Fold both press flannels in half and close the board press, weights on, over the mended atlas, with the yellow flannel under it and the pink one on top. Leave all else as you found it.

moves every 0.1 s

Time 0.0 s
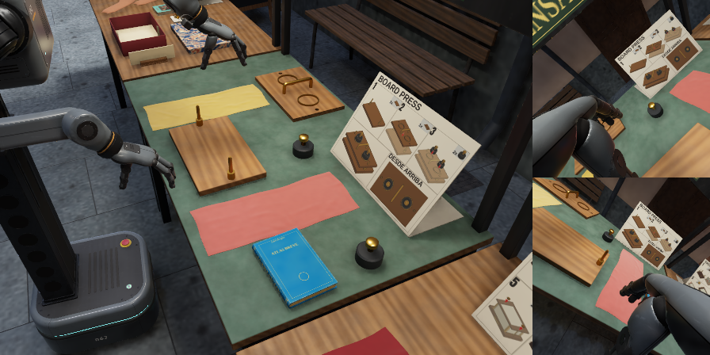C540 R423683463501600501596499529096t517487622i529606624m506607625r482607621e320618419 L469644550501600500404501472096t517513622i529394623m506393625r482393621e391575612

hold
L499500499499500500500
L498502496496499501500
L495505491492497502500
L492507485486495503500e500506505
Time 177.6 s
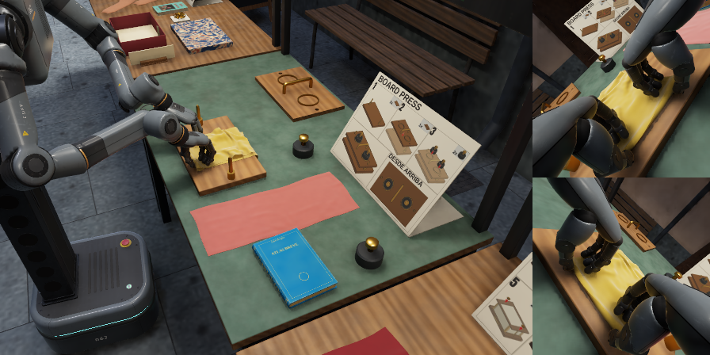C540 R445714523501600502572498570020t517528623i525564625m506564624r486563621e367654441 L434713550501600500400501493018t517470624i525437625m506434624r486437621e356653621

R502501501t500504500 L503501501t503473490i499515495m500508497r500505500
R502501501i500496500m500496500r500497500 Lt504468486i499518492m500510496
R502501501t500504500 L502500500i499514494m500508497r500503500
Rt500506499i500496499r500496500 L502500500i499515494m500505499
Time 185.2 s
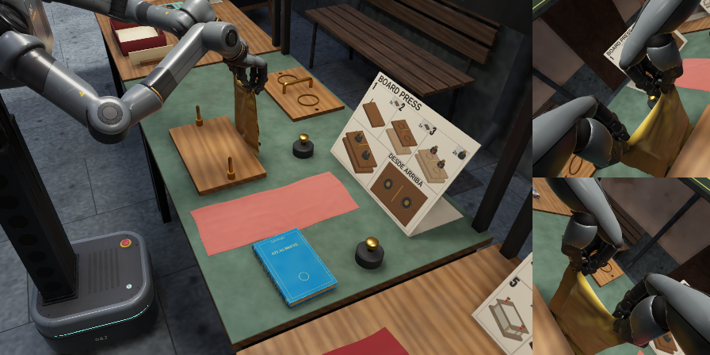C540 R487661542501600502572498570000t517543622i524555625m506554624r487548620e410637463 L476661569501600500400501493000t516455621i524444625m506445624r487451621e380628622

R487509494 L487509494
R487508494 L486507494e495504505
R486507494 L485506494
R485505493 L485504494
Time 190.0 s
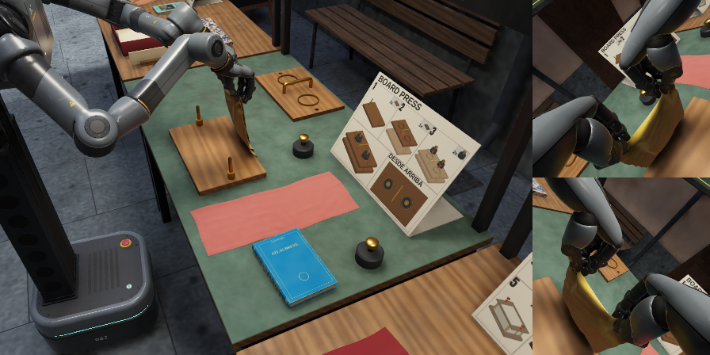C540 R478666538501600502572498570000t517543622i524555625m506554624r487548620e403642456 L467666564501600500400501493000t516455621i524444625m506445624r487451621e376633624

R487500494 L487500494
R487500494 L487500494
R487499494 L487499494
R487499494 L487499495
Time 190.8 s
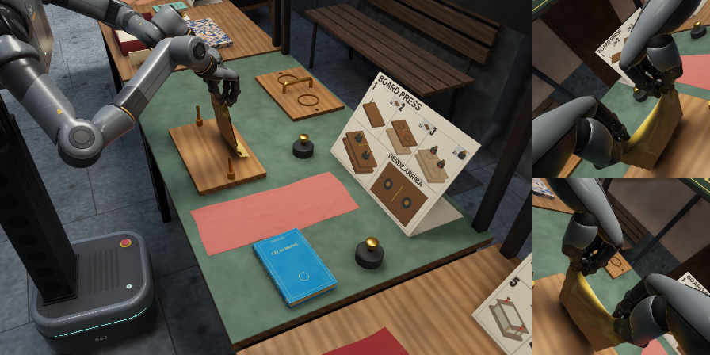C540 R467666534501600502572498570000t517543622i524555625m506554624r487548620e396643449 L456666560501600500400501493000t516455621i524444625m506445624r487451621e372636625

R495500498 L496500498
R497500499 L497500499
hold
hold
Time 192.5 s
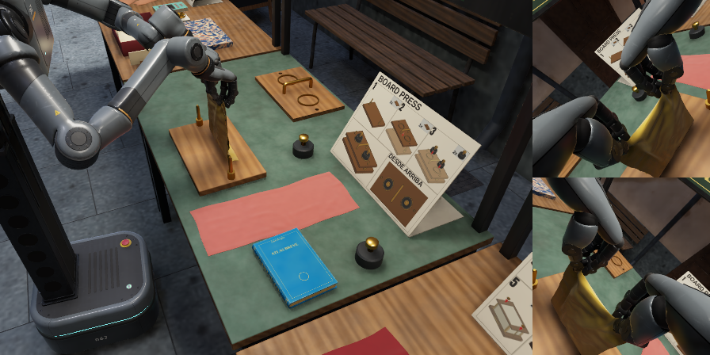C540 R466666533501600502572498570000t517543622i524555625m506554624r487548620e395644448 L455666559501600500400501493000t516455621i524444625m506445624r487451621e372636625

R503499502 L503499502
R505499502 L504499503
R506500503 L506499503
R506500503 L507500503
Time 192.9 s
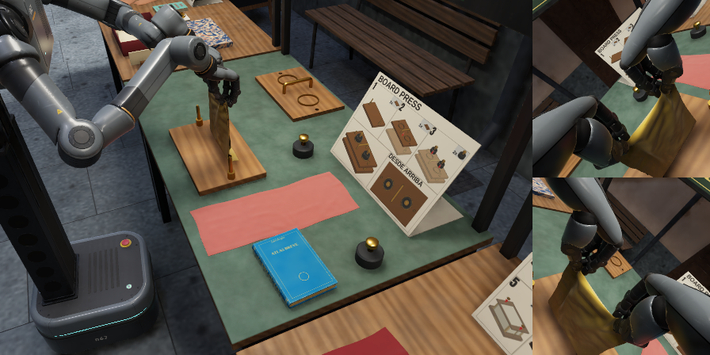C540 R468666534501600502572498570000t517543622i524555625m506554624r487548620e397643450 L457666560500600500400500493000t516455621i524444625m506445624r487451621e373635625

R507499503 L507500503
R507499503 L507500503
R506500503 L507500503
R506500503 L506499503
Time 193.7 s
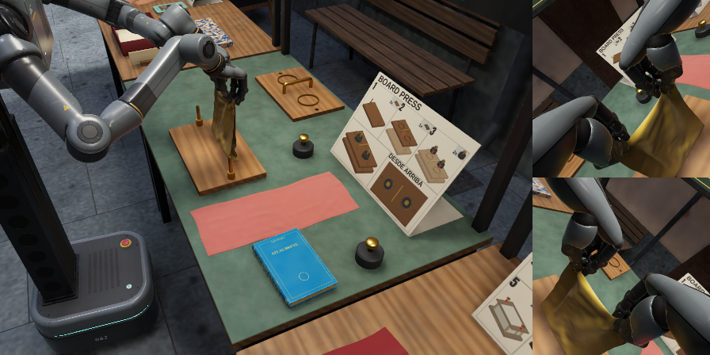C540 R473666536501600502572498570000t517543622i524555625m506554624r487548620e400642453 L462666562500600500400500493000t516455621i524444625m506445624r487451621e374634624

R501500501 L501499501
hold
hold
hold
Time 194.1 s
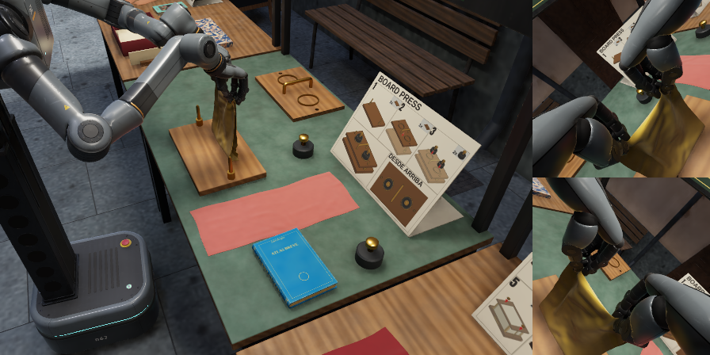C540 R473666537501600502572498570000t516543622i524555625m506554624r487548620e400642453 L463665563501600500400501493000t516455621i524444625m506445624r487451621e374634624

hold
L500500500
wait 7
R500500499 L499501500
R499502499 L499502500
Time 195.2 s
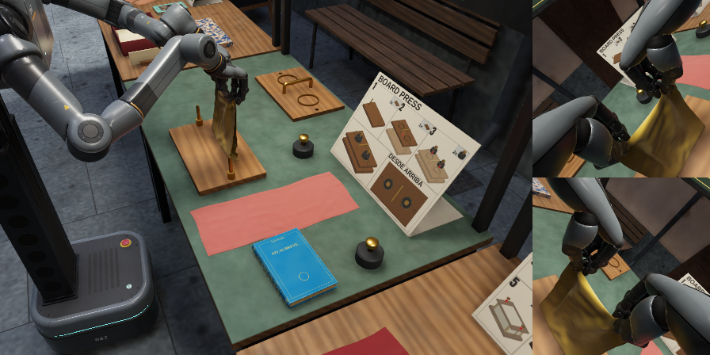C540 R474666536501600502572498570000t517543622i524555625m506554624r487548620e400642453 L463666562501600500400501493000t516455621i524444625m506445624r487451621e374634624

R497504499 L498504500
R496506499 L496506499
R493506497 L493507497
R491506496 L491507496
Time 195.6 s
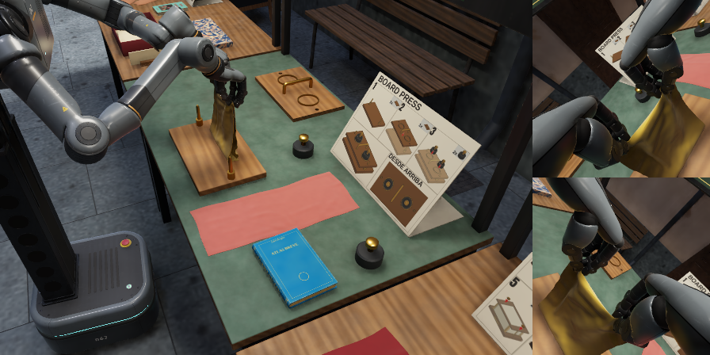C540 R472668536501600502572498570000t517543622i524555625m506554624r487548620e398643452 L462668562501600500400501493000t516455621i524444625m506445624r487451621e373635625

R489506495 L489506495
R487506494 L487506495e496503503
R487507494 L487507494
R488507494 L487508494
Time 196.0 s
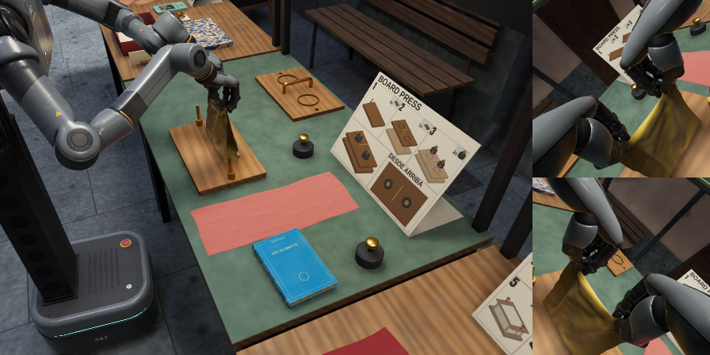C540 R467671533501600502572498570000t517543622i524555625m506554624r487548620e394645449 L456671560501600500400501493000t516455621i524444625m506445624r487451621e371637625

R488507495 L488508494
R488508495 L488508495
R488508495 L488508495
R488509495 L488508495
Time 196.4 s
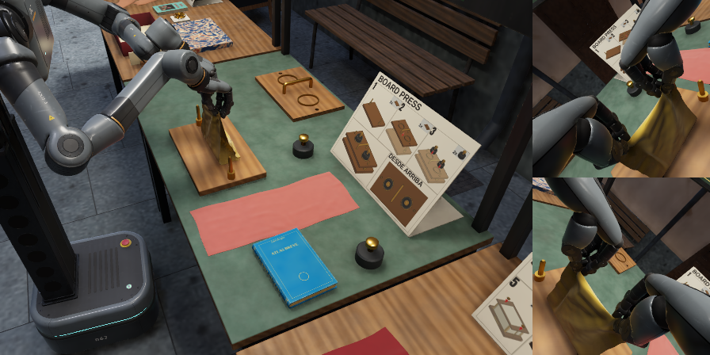C540 R462674531501600502572498570000t517543622i524555625m506554624r487548620e389646445 L451675557501600500400501493000t516455621i524444625m506445624r487451621e369640626

R488509495 L488508495
R488509494 L488509494
R489509494 L488509494
R489510495 L489509495
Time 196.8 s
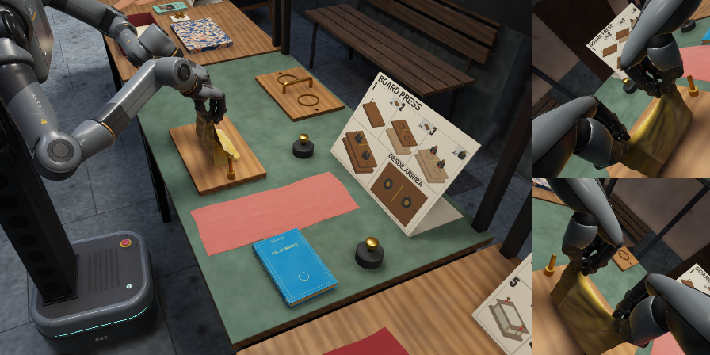C540 R457678529501600502572498570000t517543622i524555625m506554624r487548620e384647442 L446678555501600500400501493000t516455621i524444625m506445624r487451621e366643625

R489509496 L490509496
R490508496 L491508496
R492507497 L492507496
R494505498 L493506497
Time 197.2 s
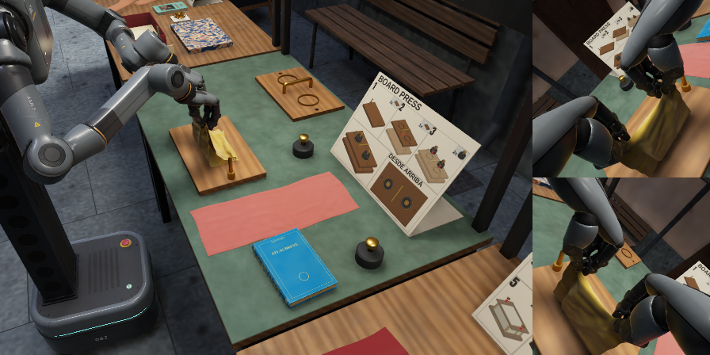C540 R453681527501600502572498570000t516543622i524555625m506554624r487548620e380648440 L442681553501600500400501493000t516455621i524444625m506445624r487451621e364645625

R496504498 L496504498
L498502500
R500501500
hold
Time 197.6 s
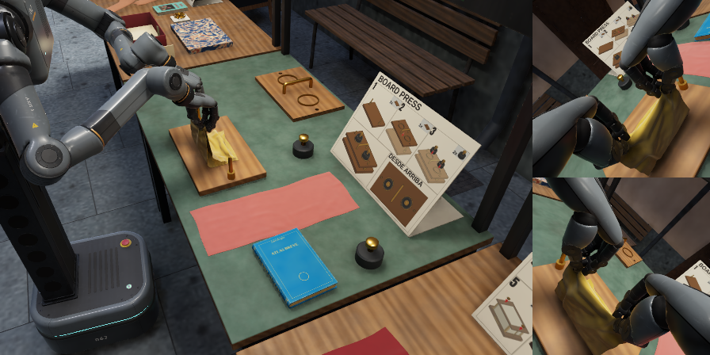C540 R451683526501600502572498570000t516543622i524555625m506554624r487548620e379648440 L441683553501600500400501493000t516455621i524444625m506445624r487451621e363645625

L500500500
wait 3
R499500499 L499500500
R498501499 L498501499
R496503498 L496504498e500499501
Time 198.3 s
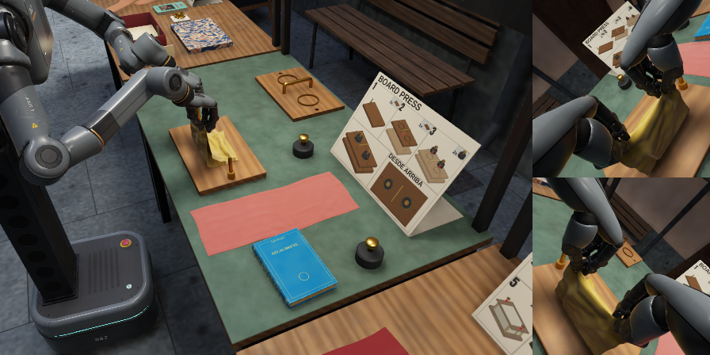C540 R451683526501600502572498570000t516543622i524555625m506554624r487548620e378648439 L440683553501600500400501493000t516455621i524444625m506445624r487451621e363645625

R494505497 L494505497
R492507496 L492506497
R490509496 L490509496
R489510495 L489510496
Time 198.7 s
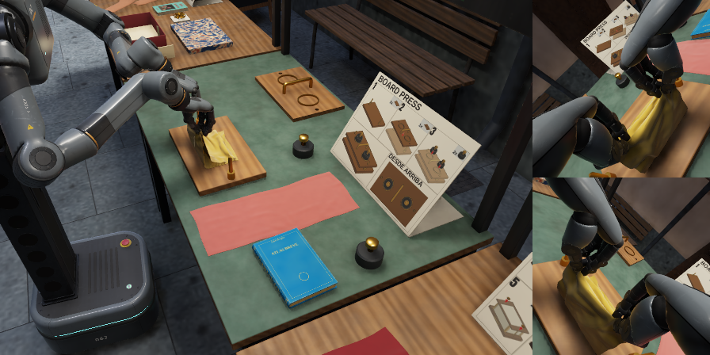C540 R448686525501600502572498570000t516543622i524555625m506554624r487548620e375649438 L437686551501600500400501493000t516455621i524444625m506445624r487451621e362646625

R489510495 L488511496
R489511494 L488511495
R489512495 L488511495
R489512495 L489511495
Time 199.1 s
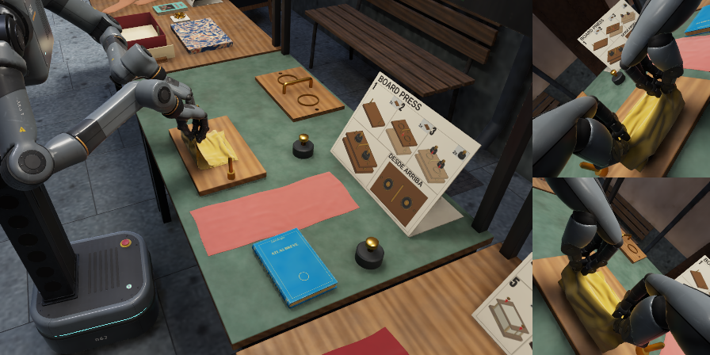C540 R443691523501600502572498570000t517543622i524555625m506554624r487548620e369649436 L432691549501600500400501493000t516455621i524444625m506445624r487451621e359649625

R489512495 L489512495
R489512495 L489512495
R489512495 L489512496
R489512495 L489512496
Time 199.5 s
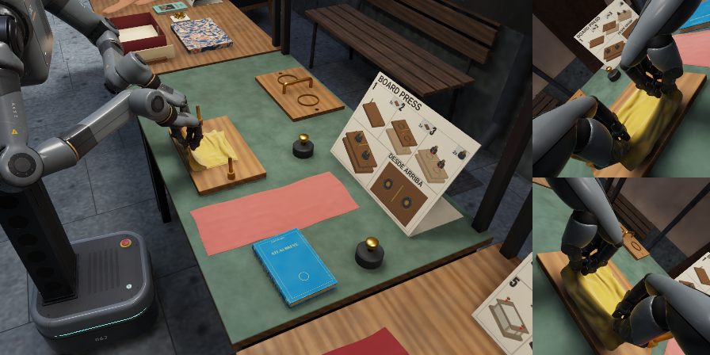C540 R439696520501600502572498570000t517543622i524555625m506554624r487548620e364649434 L427696547501600500400501493000t516455621i524444625m506445624r487451621e356651624

R489512495 L489512496
R489512495 L489513496e496503499
R490512495 L490513496e497502499
R491513496 L491513496
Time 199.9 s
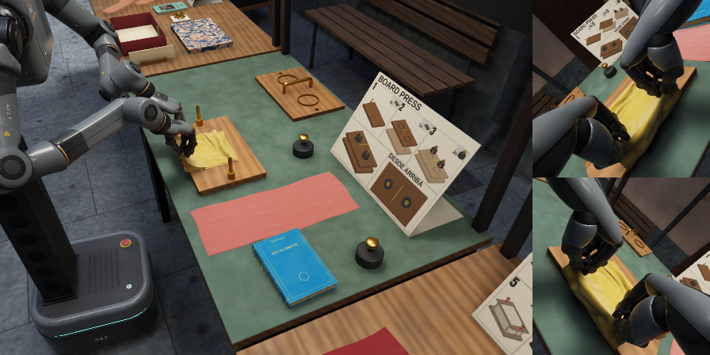C540 R434701519501600502572498570000t517543622i524555625m506554624r487548620e359649433 L423701545501600500400501493000t516455621i524444625m506445624r487451621e354653623

R491514496 L491513496
R491514496 L491514496
R492515496 L492514496
R494514497 L493513497
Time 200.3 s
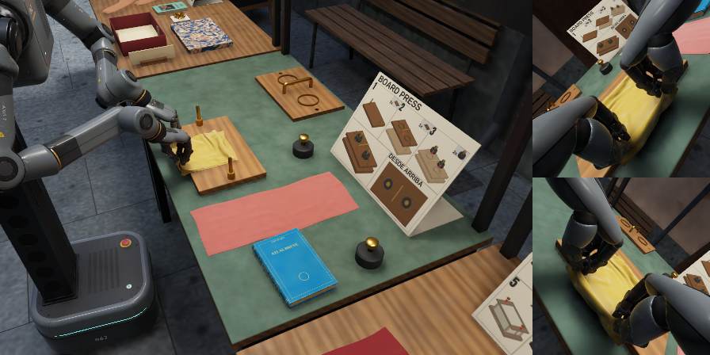C540 R430707517501600502572498570000t516543622i524555625m506554624r487548620e354649433 L419707543501600500400501493000t516455621i524444625m506445624r487451621e352655622

R494513498 L493513498
R496510499 L495510499
R497508499 L497508499
R498505499 L498506499
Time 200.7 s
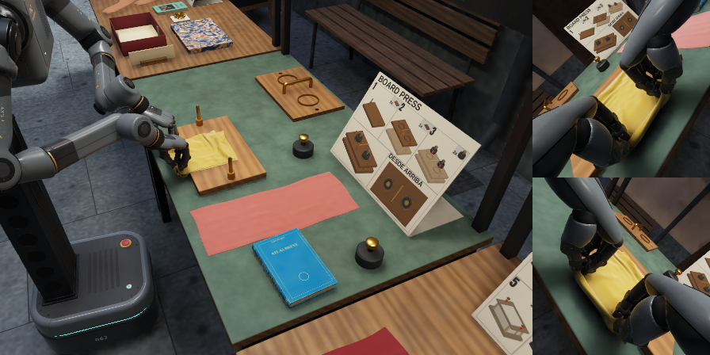C540 R428712516501600502572498570000t516543622i524555625m506554624r487548620e352650433 L417712542501600500400501493000t516455621i524444625m506445624r487451621e350656621

R498503499 L499504500
R499502499
hold
hold
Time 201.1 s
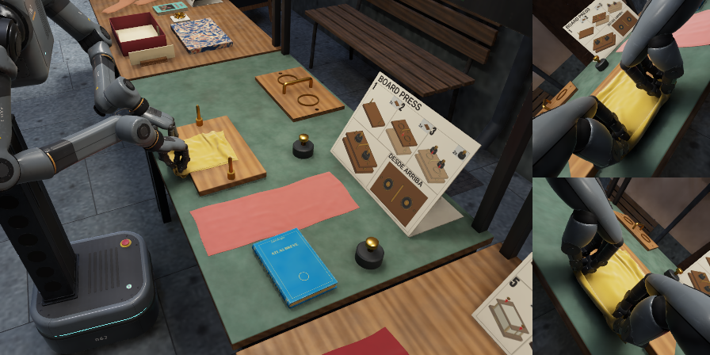C540 R428713516501600502572498570000t516543622i524555625m506554624r487548620e351650433 L417713542501600500400501493000t516455621i524444625m506445624r487451621e350656621

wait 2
L499500500
R499500499t504521490i499484493m500493496r500502501 L498500500t504481491i499517493m500506497r500498500
R498500498t501504498i500497498m500501499r499509501 L496500499t501498499i500504497m500499499r499492500
R497500497t500495501i500502499m500503500r499508500 L495500499t500508502i500499499m500498500
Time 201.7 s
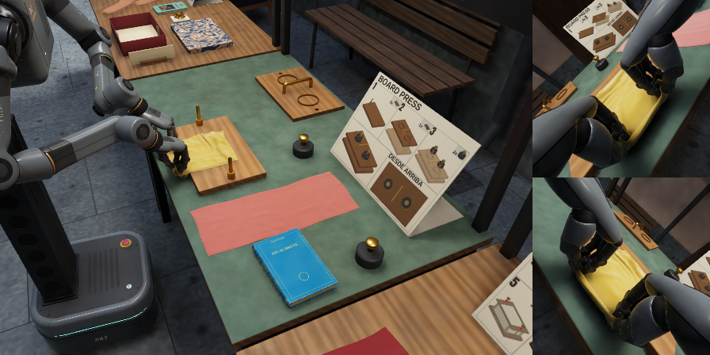C540 R427713515501600502572498570000t517543622i524556625m506556624r487553621e351650433 L416713542501600500400501493000t517456621i524443625m506444624r487446621e350656621

R496499496t500487502i501508500m500509500r499507499 L494500500t500516502i501493499m500492500r499491499
R496499496t500489503i500504500m500505501r500504500 L495500500t500513503i500497500m500496501r500496500
R496500497t500488501i501508500m500507500r499509500 L495499499t500512501i501492500m500493500r499492500e501499502
R496500497t500497500i500502500m500502500r500506500 L495499499t500503500i500497500m500497500r500495500
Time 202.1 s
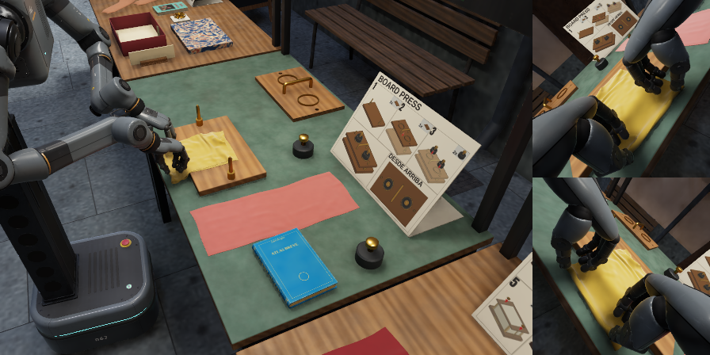C540 R426713514501600502572498570014t517531624i525562625m506562625r486559621e349649432 L414713542501600500400501493015t517470624i525438624m506438625r486440621e349657621

R496500496t500494500i501507500m500506500r499509500 L495500500t500506500i501492500m500493500r499491500
R496500497t500499500i500502500m500502500r500503500 L495500499t500501500i500498501m500498501r500497500
R497500498t500494500i501506500m500507500r499507500 L496500499t500506500i501494500m500493500r499493500
R498500498t500490500i501509500m500510500r499510500 Lt500509500i501492500m500491500r499491500
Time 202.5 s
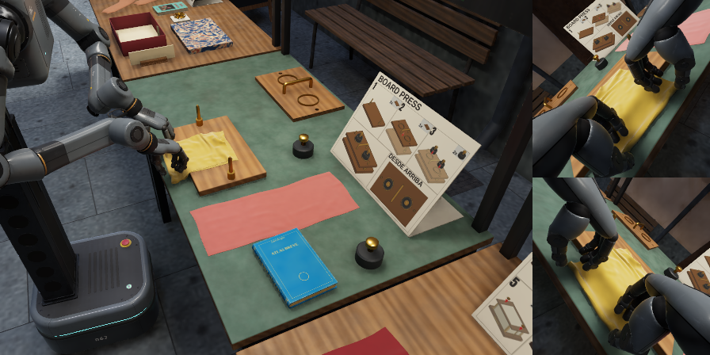C540 R424713513501600502572498570026t517526624i525568624m506568624r485569621e348648431 L412713542501600500400501493027t517475624i525431625m506431625r485431621e348657622

L499500500
hold
hold
hold
R500498500 L500498501
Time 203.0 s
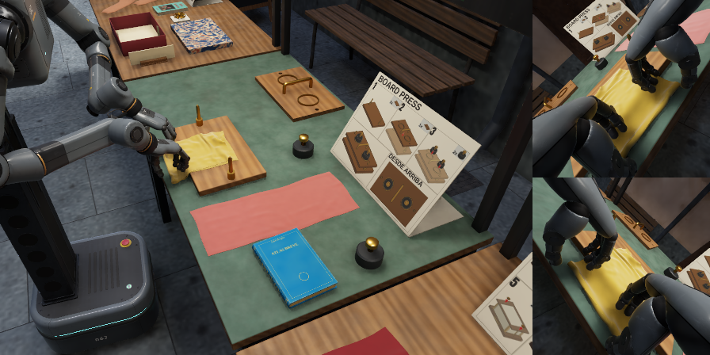C540 R424713512501600502572498570042t516518624i526575625m506576625r485576621e347647431 L412713542501600500400501493041t516482624i526425624m506424625r485424621e348657622

R500496500 L500496501
R500492501 L500492500
R501489501 L501489500
R504486502 L505486501
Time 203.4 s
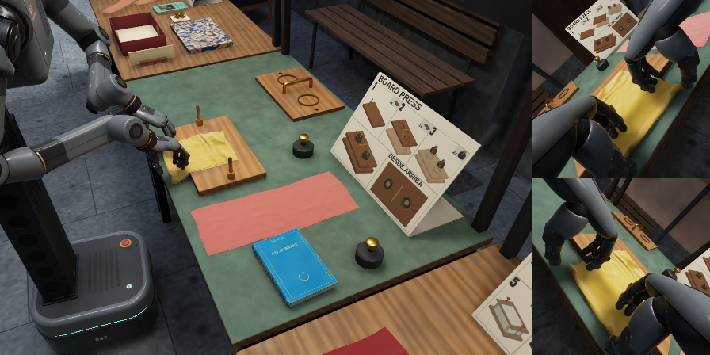C540 R424710513501600502572498570042t516517624i526575625m506576625r485576621e348647430 L412710542501600500400501493041t516482624i526425624m506424625r485424621e348657622

R508486504 L509486503
R515490508499500501500 L515491506500500501500
R520496510498500502500 L520496508500500502500e511493502
R523498511498500502500 L523499508500500503500
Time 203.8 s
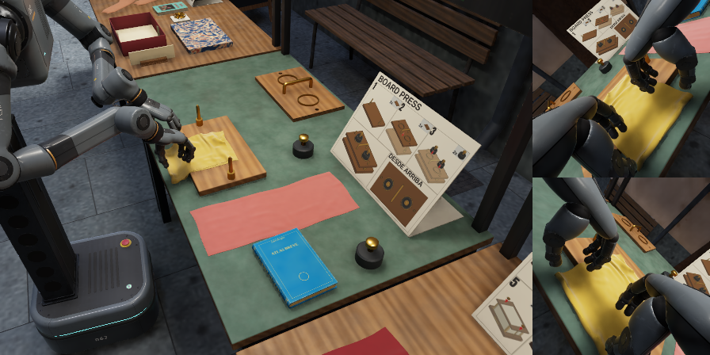C540 R430706515500600501572500570042t516517624i526575625m506576625r485576621e355648431 L418706544499600500400499493041t516482624i526425624m506424625r485424621e351655623

R523499512498500502500 L524499508500500503500
R523500512498500502500 L523499507
R522500512 L523499508500500502500
R522499512499500501500 L523499509
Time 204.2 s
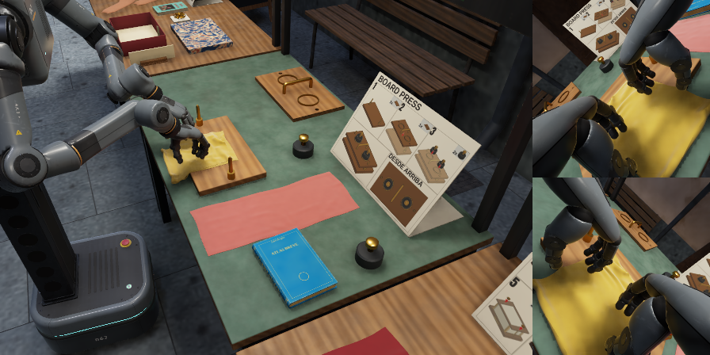C540 R440706520497600498572504570042t516517624i526575625m506576625r485576621e366651437 L428706547495600500400495493041t516482624i526425624m506424625r485424621e356652622

R522499511499500502500 L523498508499500501500e512492500
R523499511 L522500508
R523500511 L523501509
R522502511 L522503509500500500500
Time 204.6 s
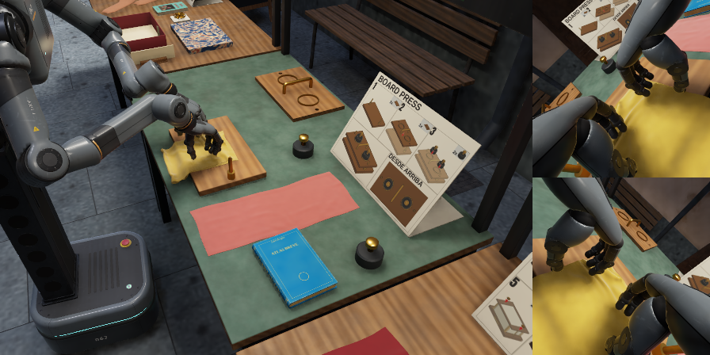C540 R448706525495600497571506570042t516517624i526575625m506576625r485576621e376653443 L436705550494600500400494493041t516482624i526425624m506424625r485424621e361649622

R521504510 L521505508
R518508509 L518508507500500500500
R515511508 L514510506
R509512504 L508512503
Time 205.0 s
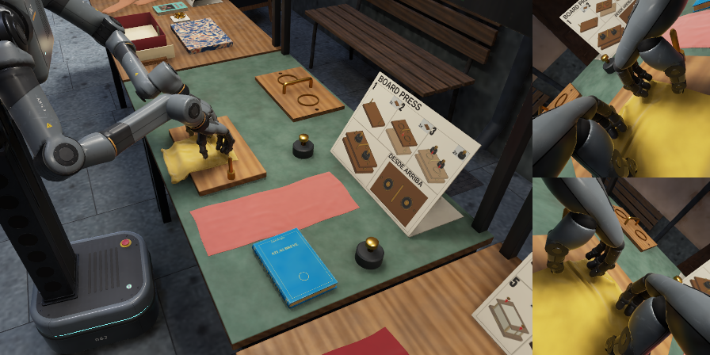C540 R458709529495600497571506570042t516517624i526575625m506576625r485576621e382654449 L446709554493600500400493493041t516482624i526425624m506424625r485424621e363648620

R502511501 L502512501
R499509499 L499509499
R499505500 L499505499
R500503500
